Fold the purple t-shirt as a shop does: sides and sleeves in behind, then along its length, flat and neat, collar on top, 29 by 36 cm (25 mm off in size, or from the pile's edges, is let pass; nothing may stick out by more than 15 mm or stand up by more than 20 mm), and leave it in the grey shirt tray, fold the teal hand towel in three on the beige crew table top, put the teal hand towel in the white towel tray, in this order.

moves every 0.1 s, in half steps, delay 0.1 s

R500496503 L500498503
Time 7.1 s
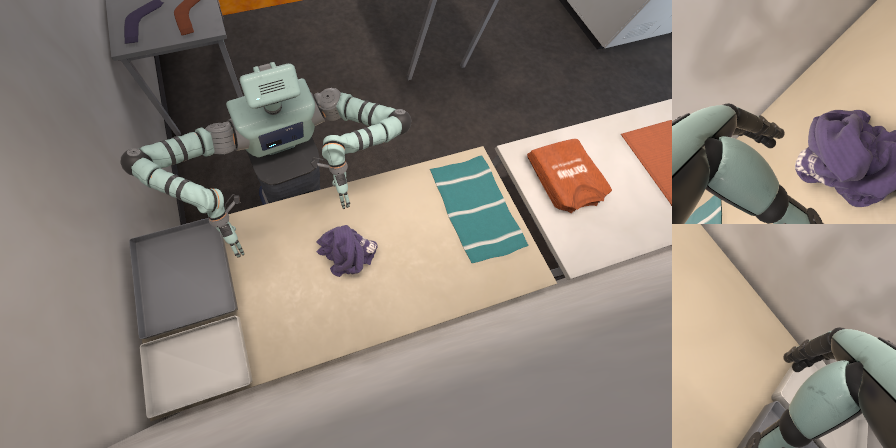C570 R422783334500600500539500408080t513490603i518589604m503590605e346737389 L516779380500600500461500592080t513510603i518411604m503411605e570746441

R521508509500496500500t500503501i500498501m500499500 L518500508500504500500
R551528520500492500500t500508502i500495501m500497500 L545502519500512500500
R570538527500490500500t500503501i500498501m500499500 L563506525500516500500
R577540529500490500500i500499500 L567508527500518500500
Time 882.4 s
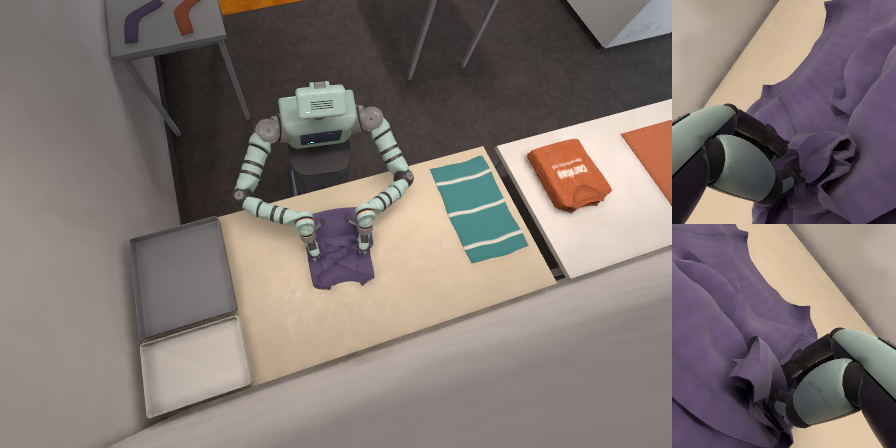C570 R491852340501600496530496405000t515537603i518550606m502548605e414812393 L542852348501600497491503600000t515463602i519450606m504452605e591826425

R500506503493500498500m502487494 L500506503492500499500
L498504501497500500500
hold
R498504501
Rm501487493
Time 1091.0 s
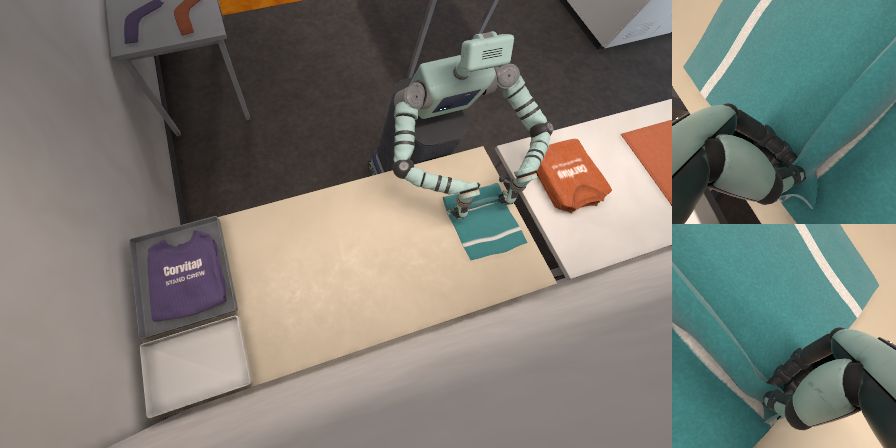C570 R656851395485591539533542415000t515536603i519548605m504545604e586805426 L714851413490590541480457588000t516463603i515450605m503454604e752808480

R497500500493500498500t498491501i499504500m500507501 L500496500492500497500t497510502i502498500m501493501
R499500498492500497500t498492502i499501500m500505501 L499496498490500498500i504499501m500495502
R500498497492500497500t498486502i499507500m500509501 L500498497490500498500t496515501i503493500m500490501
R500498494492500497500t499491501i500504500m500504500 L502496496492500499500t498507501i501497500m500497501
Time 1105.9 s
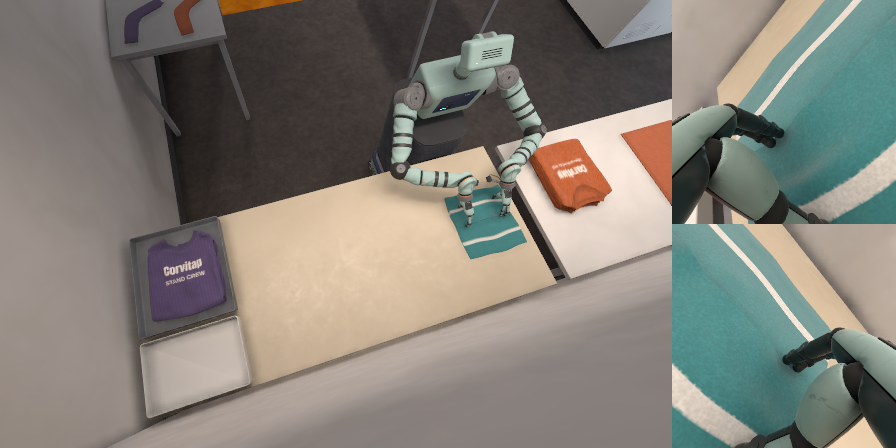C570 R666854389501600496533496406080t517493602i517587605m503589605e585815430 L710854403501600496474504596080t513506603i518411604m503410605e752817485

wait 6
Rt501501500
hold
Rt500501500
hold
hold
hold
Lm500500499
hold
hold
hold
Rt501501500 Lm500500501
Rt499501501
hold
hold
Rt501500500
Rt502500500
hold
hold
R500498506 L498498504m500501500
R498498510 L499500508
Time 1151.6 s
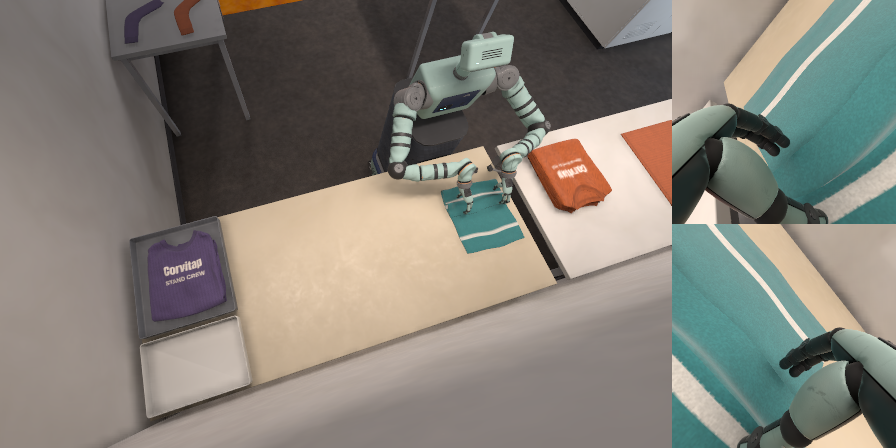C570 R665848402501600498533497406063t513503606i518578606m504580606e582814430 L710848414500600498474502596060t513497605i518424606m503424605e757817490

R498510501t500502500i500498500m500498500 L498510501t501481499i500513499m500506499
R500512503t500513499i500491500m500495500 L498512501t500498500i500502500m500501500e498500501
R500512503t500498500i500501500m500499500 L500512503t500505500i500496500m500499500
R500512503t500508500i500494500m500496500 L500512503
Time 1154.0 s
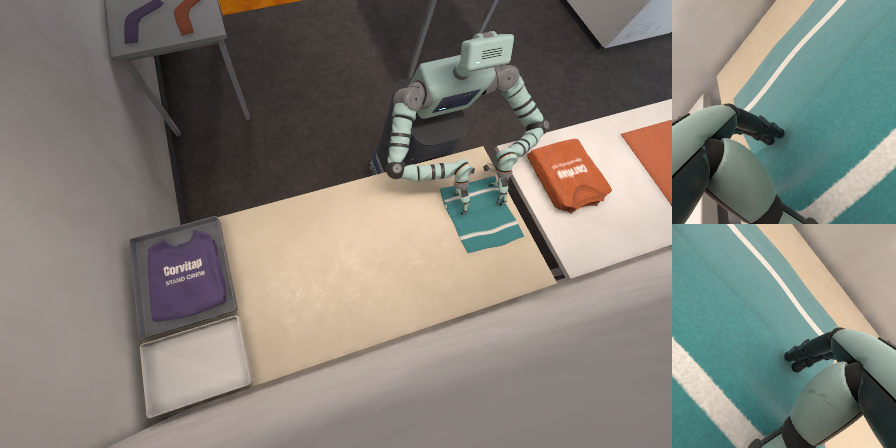C570 R664853405501600497533497406080t513488602i518591603m504589606e581817432 L709854417500600498474502597080t514515601i518411604m504408605e757819492

R498488501t500502500 L500486503t502497501m500503500
R498482501t501501501 L500482503t500497502
R500476503t500500501 L498478501t498497501
R500474503 L498472501
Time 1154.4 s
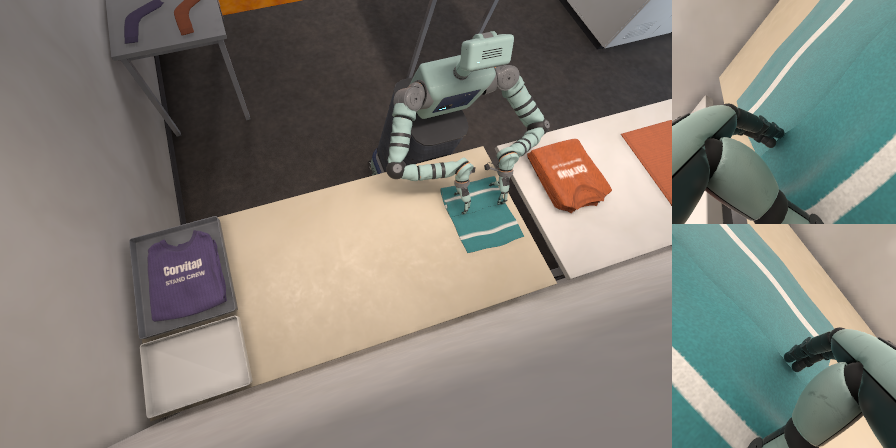C570 R664850405501600497533497406080t514489603i518589604m504590606e581816431 L709851418500600498474502596080t514512603i518411604m504411605e758818492

R498470501t499500500 L498468501
R498468501 L498470501
R500478503 L498480501
hold
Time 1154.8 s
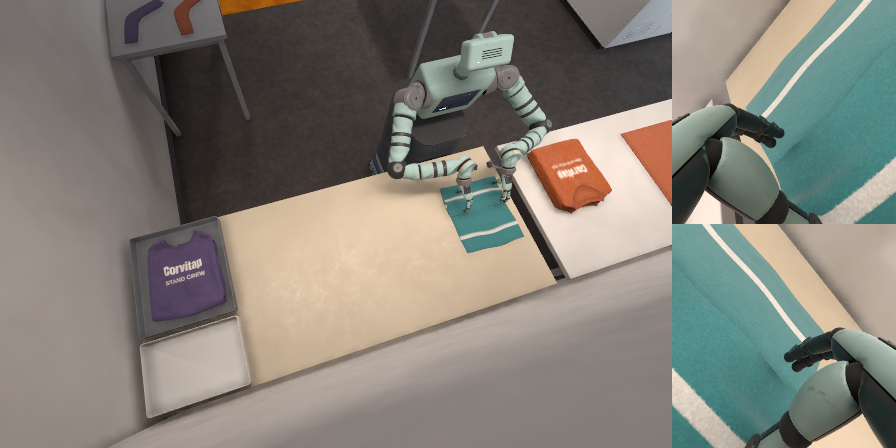C570 R664845405501600497533497406080t513489603i518589604m504590606e581813430 L709845417500600498474502597080t513510603i518411604m504411605e758815490

L500496503
hold
hold
hold
hold
hold
hold
hold
hold
hold
L498496501
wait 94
R497494479t500502501i500498501m500498500 L507494484t500499501i500502501m500502500
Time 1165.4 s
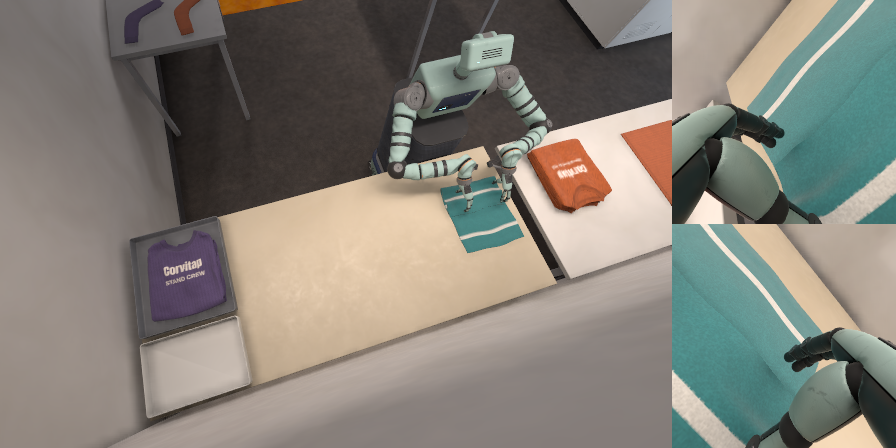C570 R664845405501600497533497406080t513489603i518589604m504590606e582813430 L709845417500600498474502597080t513510603i518411604m504411605e758815490

R495490454t500503501i500497501m500496499 L515490466t500497501i500503501m500503500
R493492448i500497501 L517490459
R494492450i500497501m500499500 L517492459t500497501i500503501m500503500
R495492451t500502500m500498500 L517492462
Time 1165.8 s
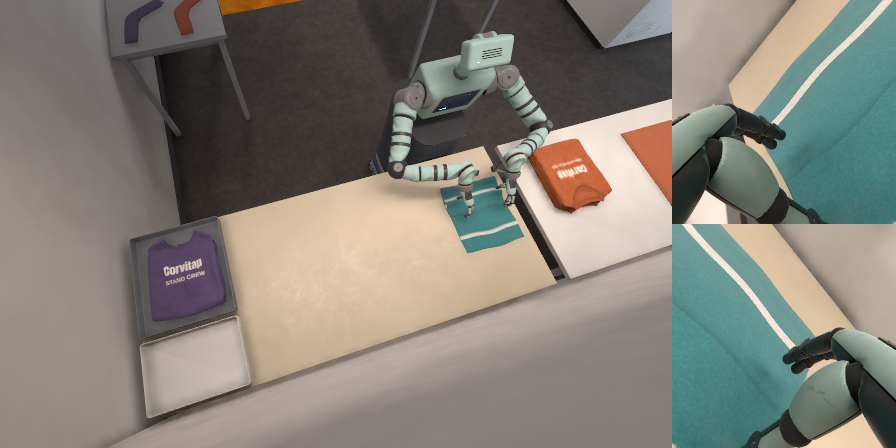C570 R663844394500600498533498406080t513492604i518586605m504586605e582811429 L713844409500600498474502597080t513507604i518414605m504414605e757813487

R496492456t500504500i500497500m500497500e505486493 L517492464t500497500i500502500m500503500
R498494457t500508502i500495501m500497500 L517494464t500494501i500501500m500501500
R498496457t500503500i500498500m500498500 L515494466497500500500t500486502i500506502m500504501
R499494459t500505501i500498501m500498501 L513494466t499499500i500502500m500503500
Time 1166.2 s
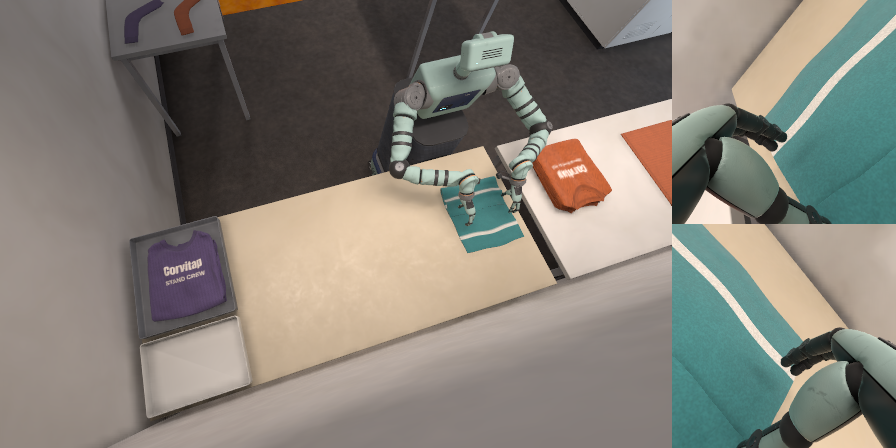C570 R663843384500600498533498406072t513498605i518582606m504583605e583808428 L717843400500600498474502597071t513501605i518417606m504417605e755812484

R502494462497500500500t500512501i500493501m500495500 L514496467t500493501i500505501m500503500
R504496465t499500500i500499500m500499500 L514496467t500504499i500497499
R505498466t500507500i500496500m500497500 L512496468t500500499i500501499m500503500
R505498466t500495499i500503499 L512498471
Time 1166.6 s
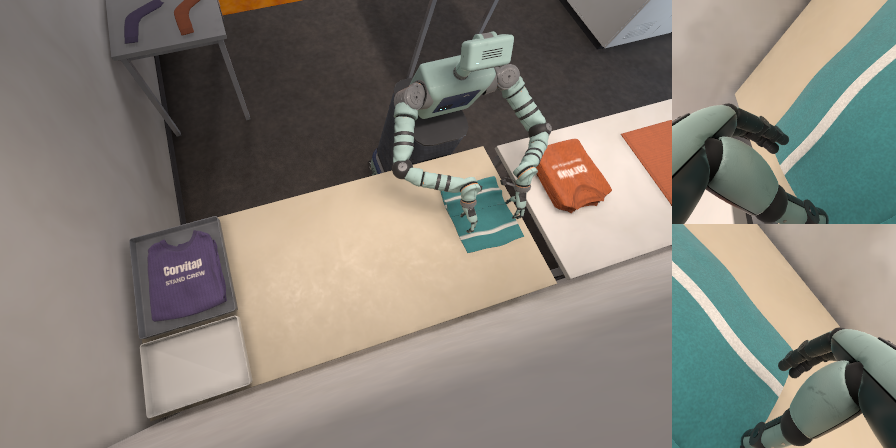C570 R664843374500600497533497406062t513504606i518578606m504580605e587807427 L721843391500600498474502597066t513499605i518420606m504421605e752810480

R507498468499500498500t500499499i500499499m500496500 L512498471t500498499i500502499m500504500
R508500469i500499499 L512500471t500499500i500502500m499500500
R508502472t500501500i500497500m500496500 L511502472t500490501i500506501m500504500
R508504472i500499500m500499500 L508504472t500498500i500502500m500502500
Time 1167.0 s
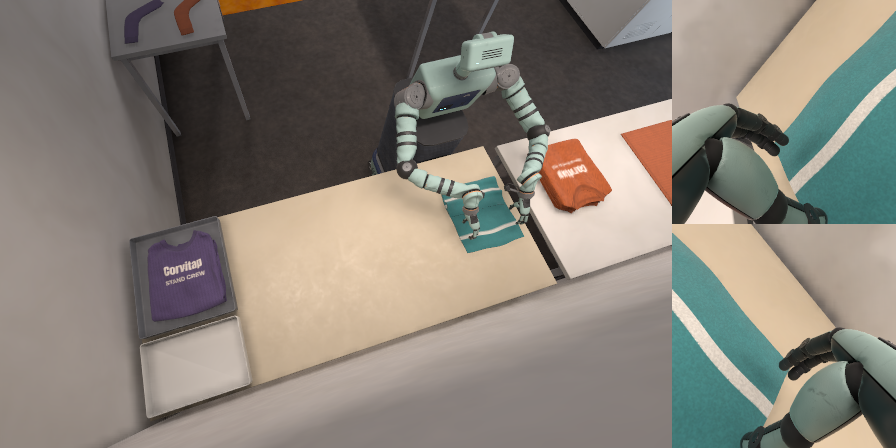C570 R666844367501600497533497406061t513502605i518577605m504576605e592806426 L723844385500600498474502597060t513496605i518423606m503423605e748809477

R508506472t500512500i500492501m500496500 L508506472t500497500i500502500m500501500
R508508475t500502500i500496500 L506508474t500487499i500508500m500504500
R506510474t500501500m500495500 L508508475t500498500i500503500m500505500
R508510475t500499499i500499499 L506510476i500503500
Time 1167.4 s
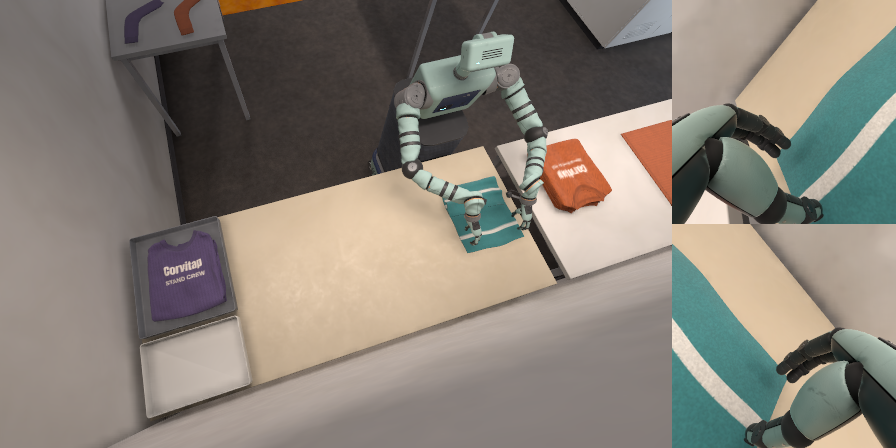C570 R668847361501600497533497406052t513507605i518572606m504572605e597805426 L725847378500600498474502597046t513487605i518429606m504427605e744808473

R507510478t500506500i500497500 L506512476t500495499i500503499m500503499
R509512479t500499500i500499500m500498500 L503512476t501486498i500508499m500504499
R507512481t500501500i500498500 L504512480t500501500i500500499m500501500
R502506490t500513498i500491499m500494499 L502506490i500499500m500501500
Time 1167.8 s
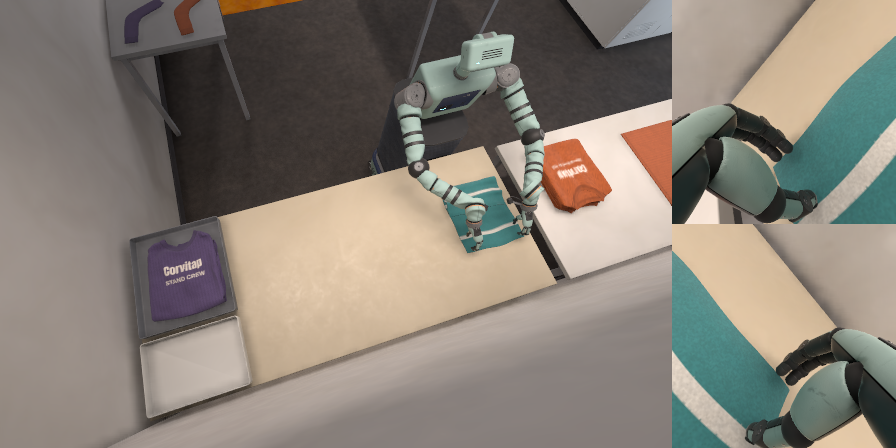C570 R670850355501600497533497406048t513508605i517570605m504570605e604804427 L727850373500600498474502597036t513481604i518434605m504431605e738807469

Rt500500499i500499500m500499500 Lm500500501
R498496504t500498500
L498496504499500498500
hold
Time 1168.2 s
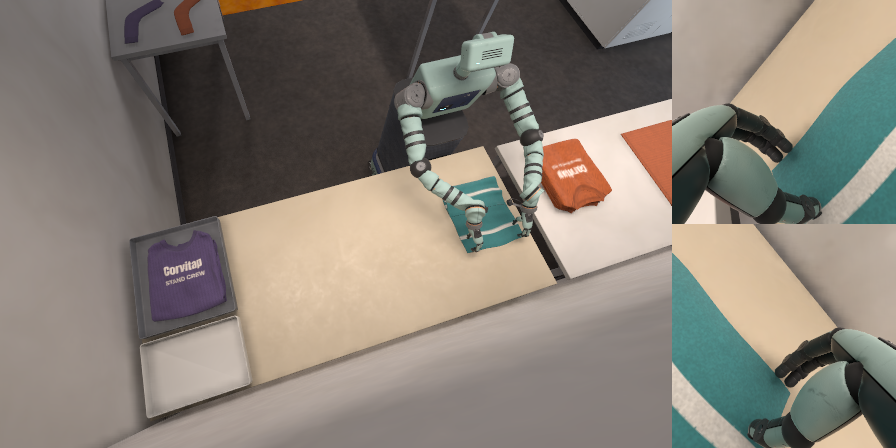C570 R670851355501600497533497406045t513510605i518568605m504568605e605804427 L727851372501600497474503597045t513490605i518432605m504431605e738807469

hold
R498502501 L500502500
R500508500 L502508499
R500508500 L502508499
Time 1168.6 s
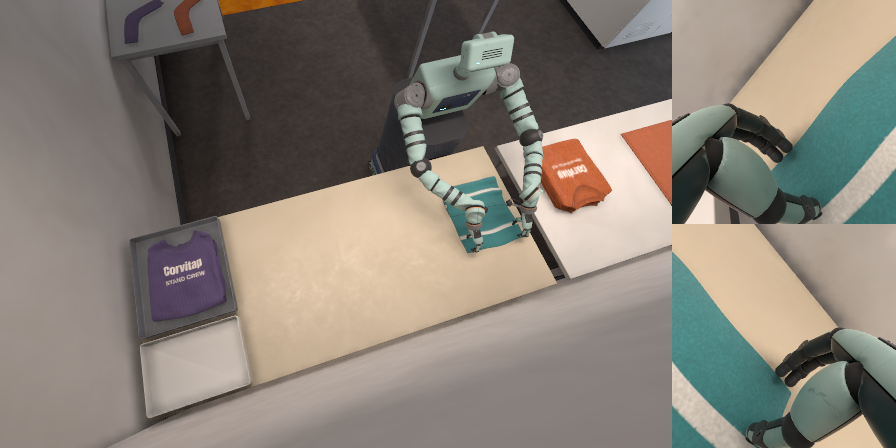C570 R670852354501600497533497406046t513510605i518569605m504568605e605805427 L727852371501600497474503597045t513490605i518432605m504431605e737807469

R500508500 L502508499
R500508500 L499506498
R500504500 L498506501
R498502501 L498504501
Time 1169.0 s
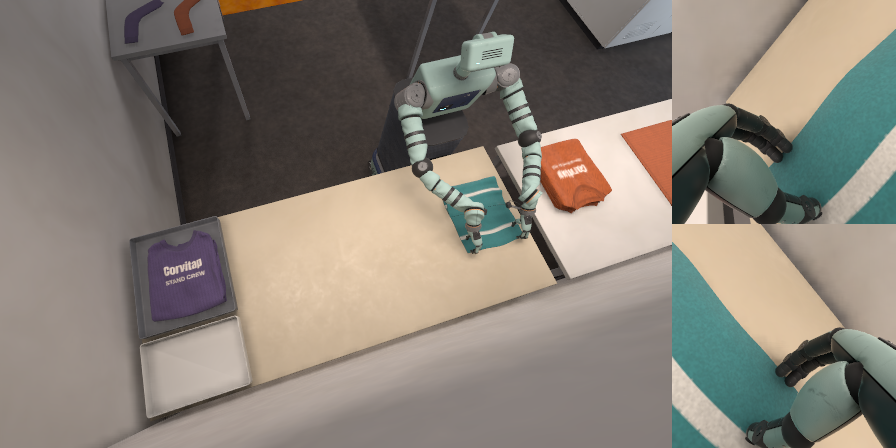C570 R670854353501600497533497406046t513509605i518569605m504568605e607805428 L727854371501600497474503597046t513490605i518432605m504431605e736807468

R498502504
Rt500501500 L500502503
R498502501
hold
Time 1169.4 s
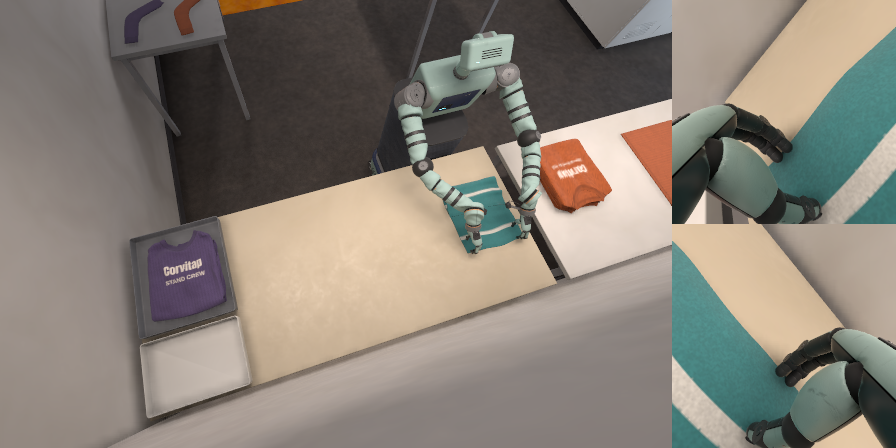C570 R670854354501600497533497406046t513510605i518569605m504568605e608805428 L727854371501600497474503597046t513490605i518432605m504431605e735807468

Rt500503500i500498500m499498500 Lt500498500i500502501m500502500
Rt500511499i500493499m500496499 Lt501491499i500505500m500503499
Rt501522496i500487498m500493498 Lt501483498i500510499m500506499
Rt502528493i500483497m500490498 Lt502478496i500513498m500507499
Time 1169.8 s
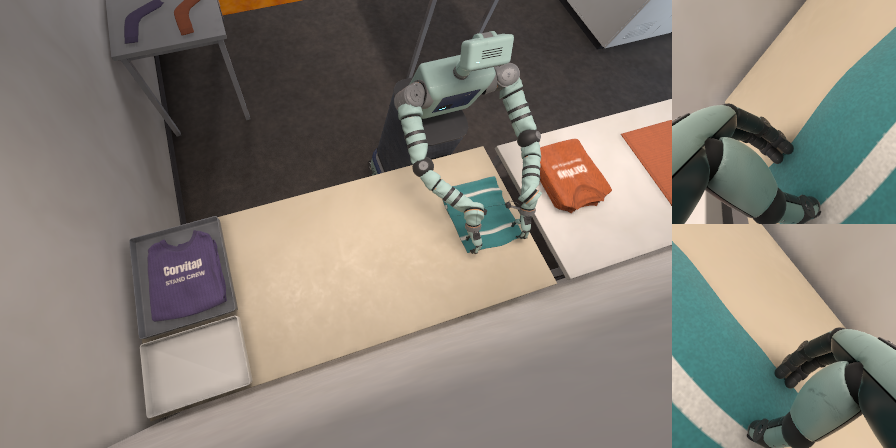C570 R670854354501600497533497406032t513518604i518562605m504565604e608805428 L727854371501600497474503597036t513484604i518436605m504434605e735807468

Rt502518496i500488498m500492499 Lt501483496i500511498m500507499
R500498506t500505499i500495499m500495500 Lt500493498i500506499m500505499
R498496507t499497502i500499501m500498501 L500498506t500500501m500503500
R497496508t499493502i500502501m500500501 L499498508t499504502i500499501m500501501
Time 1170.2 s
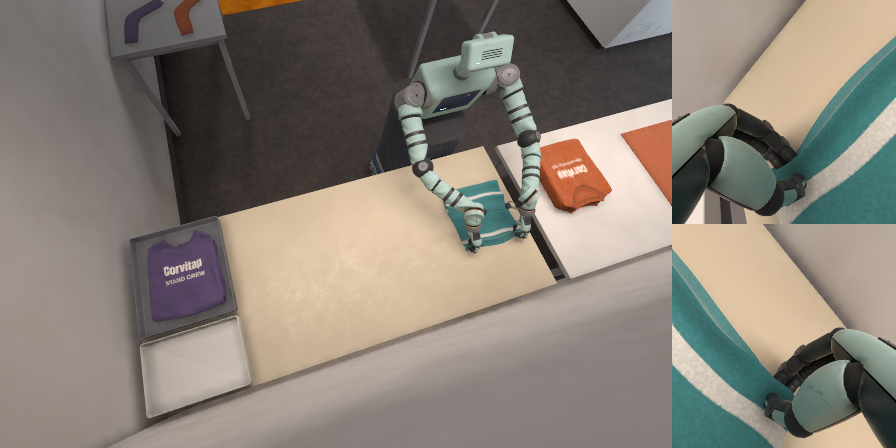C570 R670855354501600497533497406008t514533601i518552603m504557604e607805428 L727855371501600497474503597013t514469601i518446604m504442604e735807468

R497498508t499490503i500504501m500502501 L498498510t499508502i500497501m500500501
R497498508t499488503i500506501m500503501 L498498510t499510502i500495501m500499501
R497498508t499492502i500503501m500500501 Lt499507502i500499501m500501501
R498500507t500493502i500502501 L498500507t500503501i500499500m500499500
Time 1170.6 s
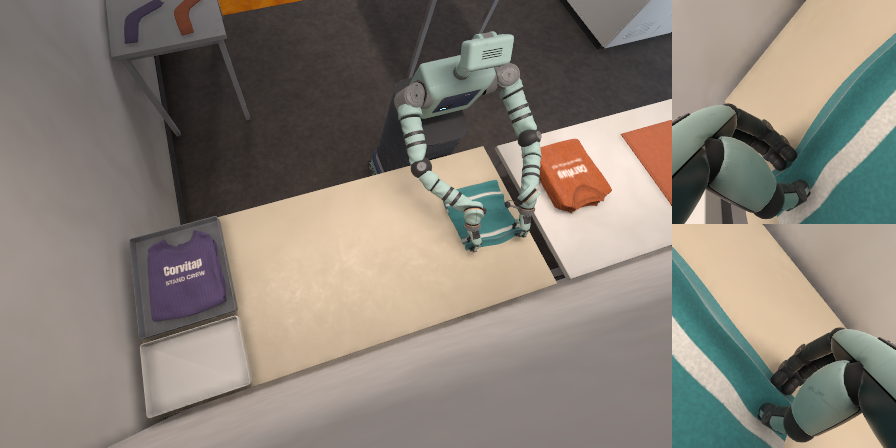C570 R670855355501600496533496406021t513523604i518557605m504558605e605806428 L727855372501600497474504597022t513477604i518442605m504441605e736808469

R498500507t500499502i500500501 L498500510t501493499i500504499m500502499
R497500508t501505500i500498500 L498500510t502481494i499512496m500506498
R497502508t502519494i500488496m500494498 L499500508t503471487i499519493m500510496
R497502508t504530486i499479492m500488496 L498500507t503474487i499518493m500510497
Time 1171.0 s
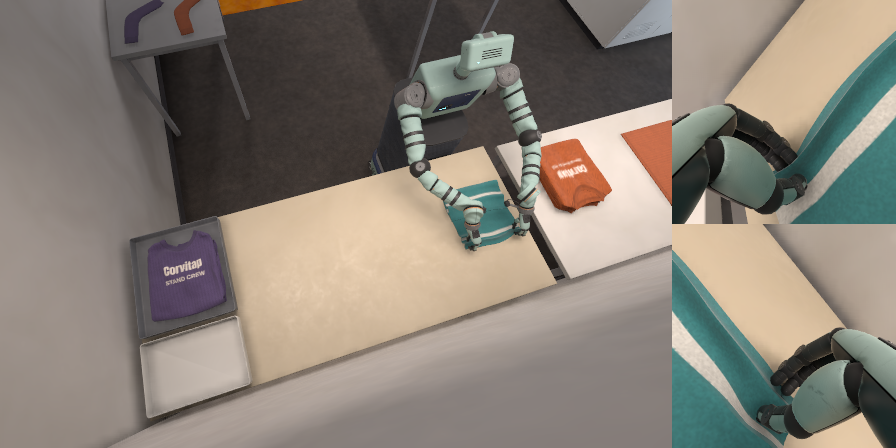C570 R669855356501600497533497406013t513529603i518554605m504556605e604807428 L726855373501600497474503597003t514464601i517450603m504446603e738809470

R497500508t504529485i499480492m500488496 L497498508i500515494m500508498
R497498508 L498496510t503479489i500516494
R497498508i500483493m500493497 Lt503478488i500517493m500508497
R498498507t504524486i500482492m501493497 L498498507i499518493m500508497
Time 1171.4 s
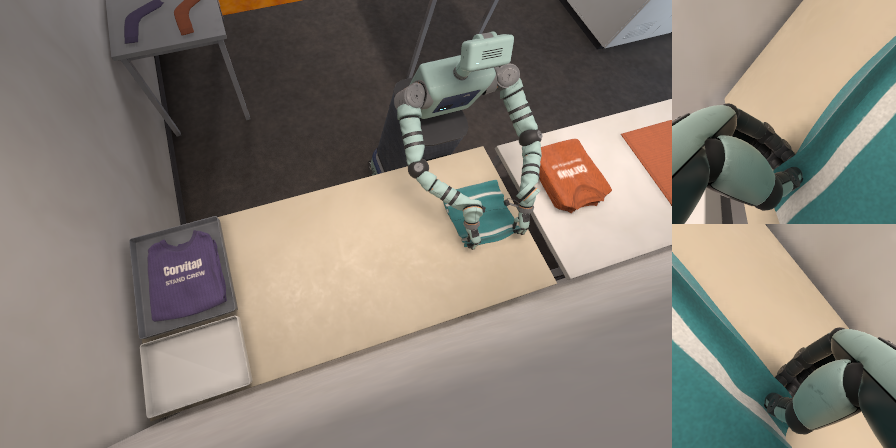C570 R669855357501600497533496406001t513536602i517550603m503550603e603807428 L726855374501600497474504597001t513463601i516450603m504449603e739810471

R498498507t504525486m501492497 L498498507t504477487i500519492m500509497
Ri499481492
R497498505m500491497 L497498505t504476487i501519492m501509497
Rt502526485 Lt503475486m501509496
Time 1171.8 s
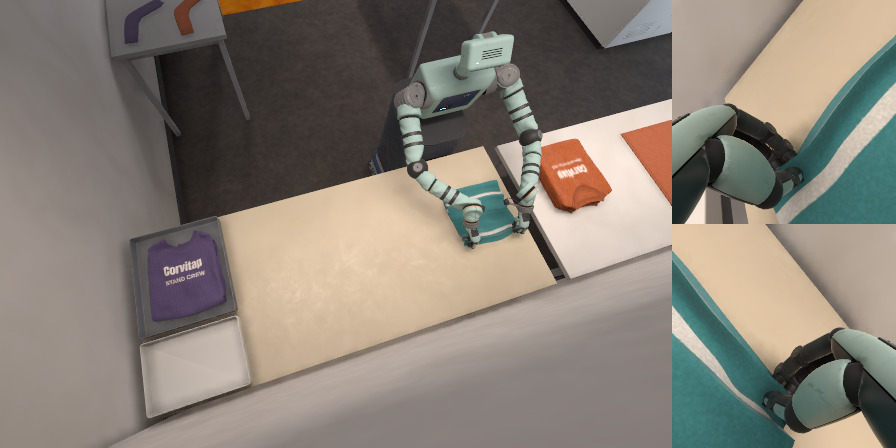C570 R669855358501600497533497406001t514535602i517549604m504549604e602808428 L726855375501600497474504596001t515464602i519451604m504450604e739810471

Ri500480491m500491496 Li497519491m500510496
R498500504t504527485 L498500504t503474485i497520491
hold
R498496504m500491496 L500498506
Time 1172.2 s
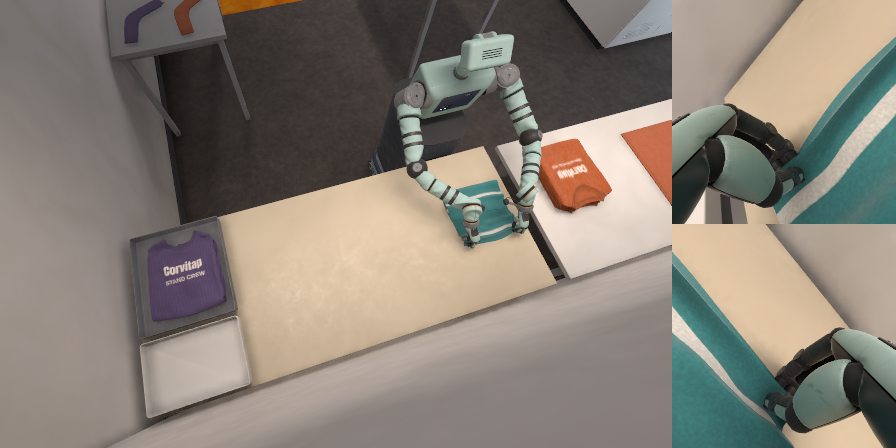C570 R669855358501600497533497406001t514535602i516549604m504549604e602808428 L726855375501600497474504596000t515464602i519451604m503451604e739810471

R500494506i500479490 L500496506t503473484i497521490m501510495
R498492507t504528484 L500492506
R497488508m501490496 L498486507
R497482508 L497482508
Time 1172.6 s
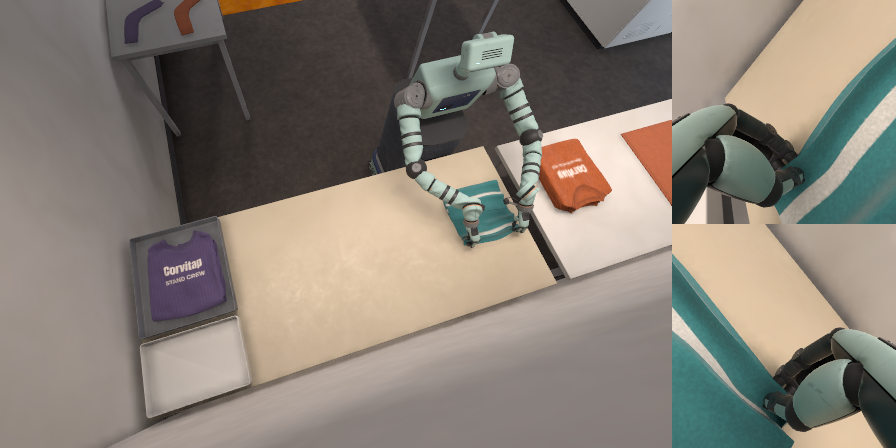C570 R668853359501600497533497406001t514535603i518549604m504549604e600808427 L725853376501600497474503597000t514464602i519451605m504451604e740810472

R497478508m501490495 L498480510e507488499
R498476510e496486495 L498476510
R498476510m500490495 L498476510
R497484505 L498484507
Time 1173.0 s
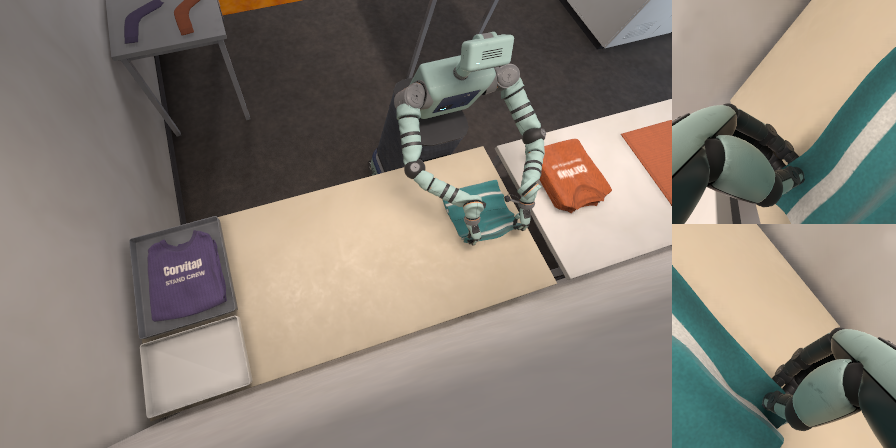C570 R668849360501600497533496406001t514535603i518549604m504548604e598806426 L725849377501600497474504596000t514464602i519451605m504451604e743808472

hold
L498496501
hold
hold
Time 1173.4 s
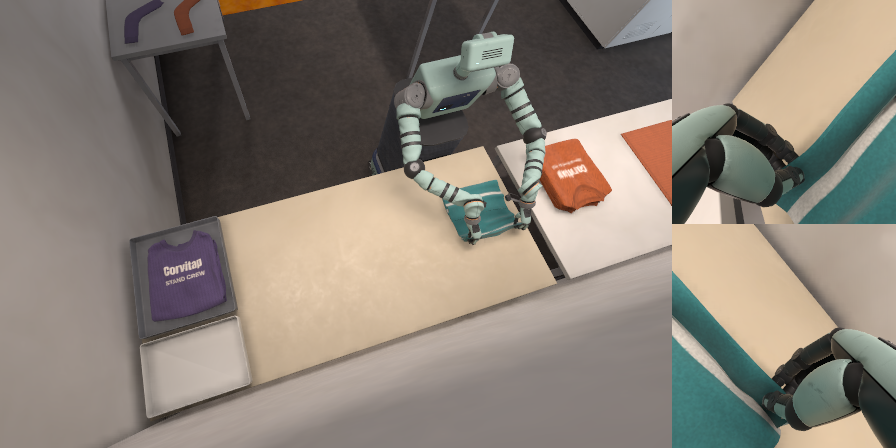C570 R668849360501600497533497406001t514535603i518549604m504548604e598805426 L725849377501600497474503597000t514464602i519451605m504451604e743808472

hold
R498486510 L498486510
R495476515 L496476517
R494474518497500500500 L493474519
R493476519 L494476521499500498500
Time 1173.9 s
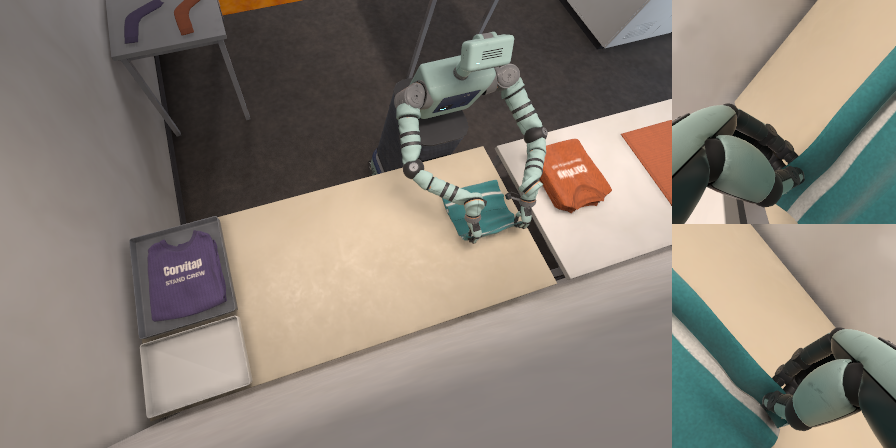C570 R668846362501600496533496406001t514535603i518549604m504548604e595805426 L725846379501600497474504597000t514464602i519451605m504451604e745807474

R493478519 L494478521
R494478521 L495478522498500501500
R493480522499500498500 L494480524
R492482525 L492482525500500500500
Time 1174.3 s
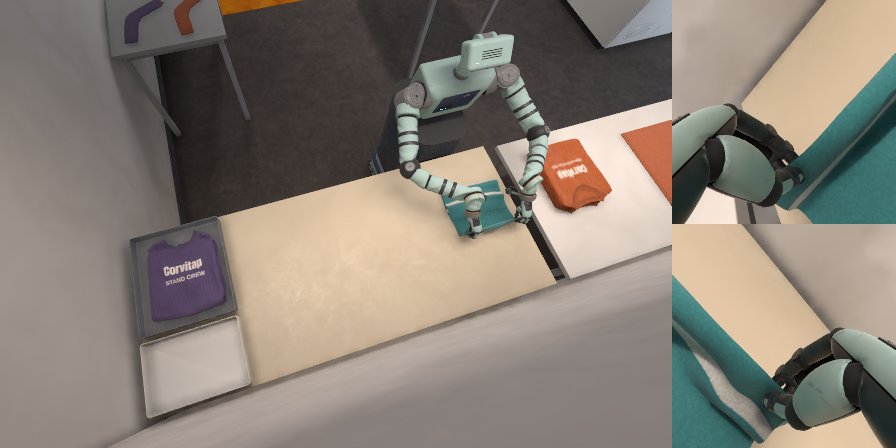C570 R666842366501600495533495406001t515536603i518549604m504548604e591805426 L723842384501600495474505596000t514464602i519452605m504451604e749807476

R492482525 L491482526499500498500
R492484528499500498500 L489484528497500500500
R491486529497500500500 L492486531497500500500
R490486532497500500500t503528483i498478490 L490486532
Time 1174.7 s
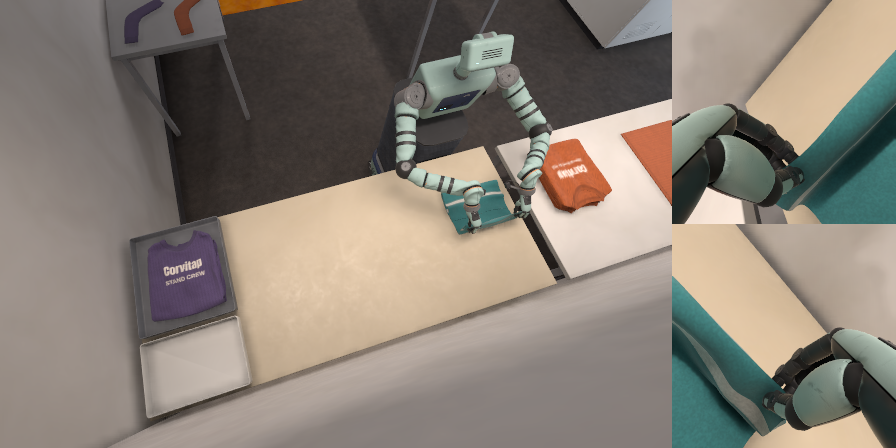C570 R664838372502600493533493406000t515536603i518549605m504548604e587805426 L721838390502600493474507596000t514464602i519452605m504451604e752808480

R490486535497500500500 L490488532497500500500
R489488533497500500500 L492488533
R490492532499500498500t502529483m500490495 L489490533499500498500
R490494532499500498500i497478489 L490494532499500498500
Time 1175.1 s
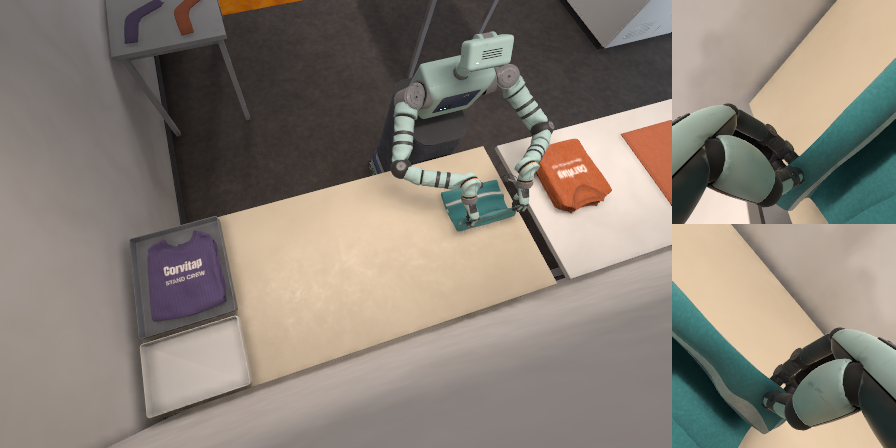C570 R662836378503600491533490406000t515536603i519549605m503547604e582806427 L719836396502600491474509596000t514464602i519452605m504451604e755809483

R490498532497500500500m501491496 L490498532497500500500
R490500532497500500500t503529483m502491496 L490500532497500500500
R490502532497500500500 L490502532497500500500
R490504532497500500500 L490504532497500500500m500510496
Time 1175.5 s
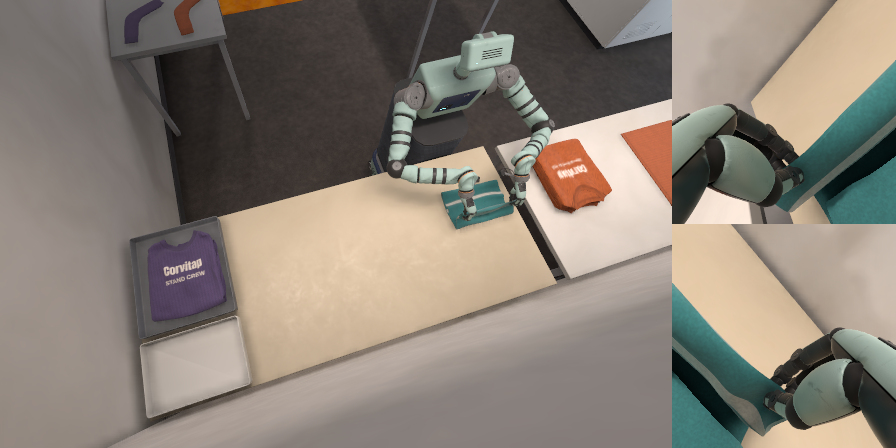C570 R660837386504599488533487406000t514536603i519549605m504546604e578808428 L717837403503599488474512596000t514463602i519451605m504451604e758811487

R490506532499500498500i497477488m500490495 L490506532499500498500
R492506531497500497500 L491506529497500497500
R492508528 L492508528496500498500m501510495
R491508526497500500500t503529482e490504503 L491508526
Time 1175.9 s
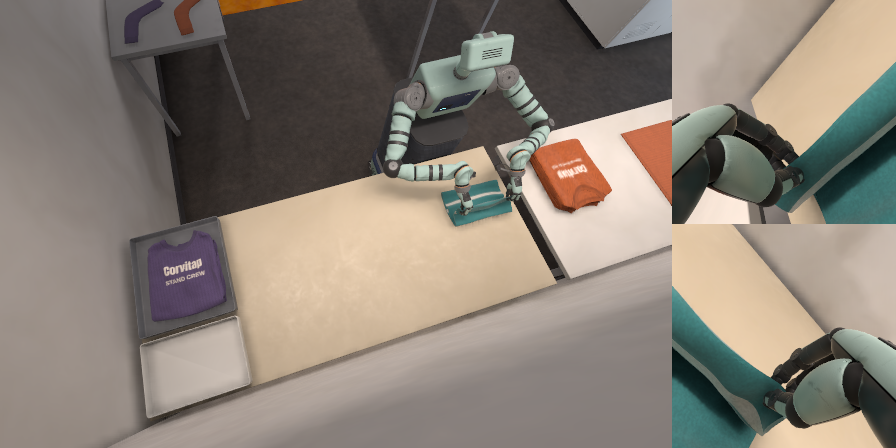C570 R659838391505599486532485407000t515537603i519549605m502545604e575811430 L715839409504599486474515596000t514464602i518452605m503451604e760813491

R492508525497500500500 L491506523497500500500
R494506521497500500500 L493506522
R493506519497500500500 L494508521
R494508521 L494508521499500498500
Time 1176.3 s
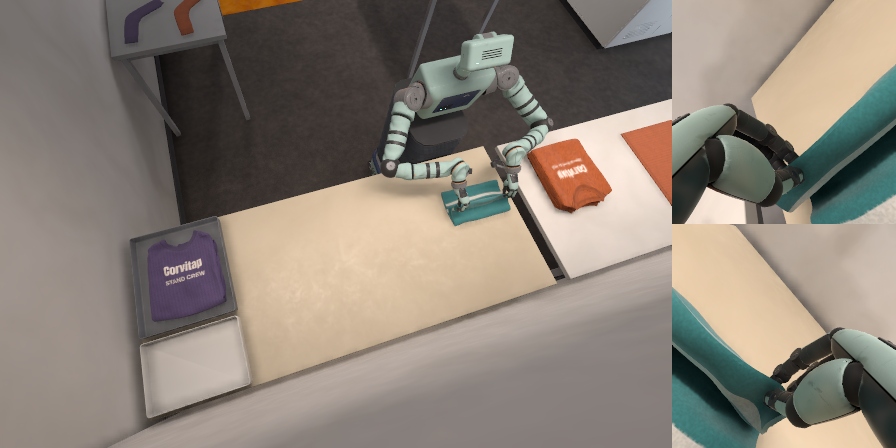C570 R657841396505599484532483407000t515537603i519549605m502544603e573812431 L714841414504599484474517595000t514464602i519452605m505451604e760816493

R494508521499500498500 L494508518497500500500
R494508518 L494508518497500500500
R495510515497500500500 L496508517
R495510515 L495510515497500500500
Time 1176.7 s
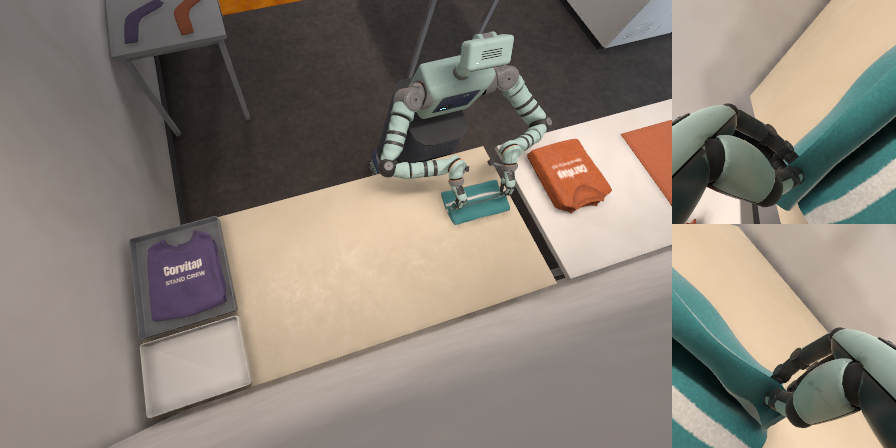C570 R656844400506598482532481407000t515537603i519549605m502544603e571814433 L713843418505598482474519595000t514464602i519452605m505451604e761818496

R496510514497500500500 L496512514
R498508513 L496510514497500500500e502502506
R498504510499500498500
hold
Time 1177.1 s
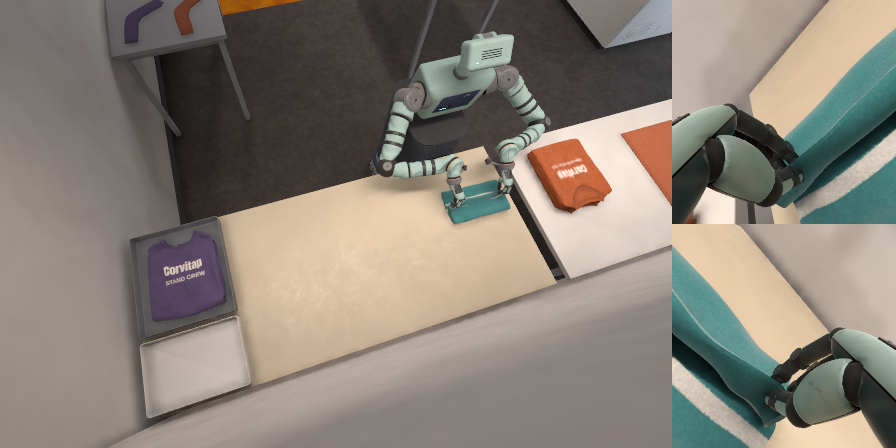C570 R655846402506598481532480408000t515537603i519549605m502544603e570816434 L712846420505598480474521594000t514464602i519452605m505451604e761819498

R498498501
hold
L497498503
R498500507 L498500507
R495502512 L498502510
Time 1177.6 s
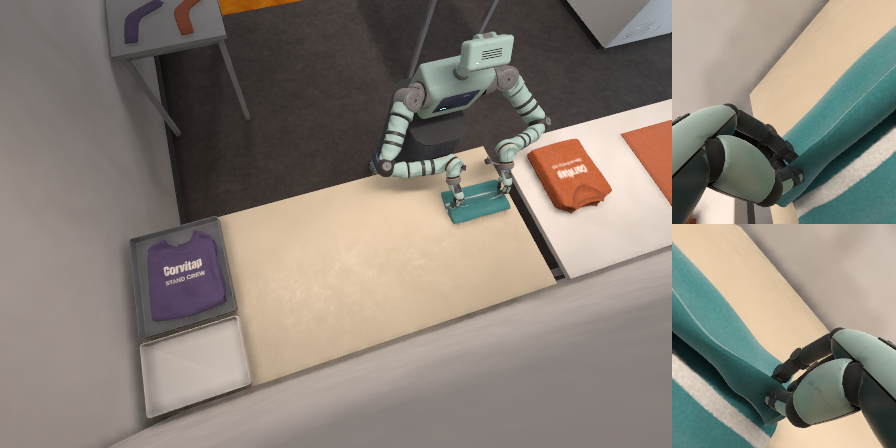C570 R655846403507598480532479408000t515537603i519549605m502544603e570817434 L712846420505598480474520594000t514464602i519452605m505451604e761819498

R495502515 L496504511
R496504514 L496504511
R498504513 L496502511
R498502510 L497502508
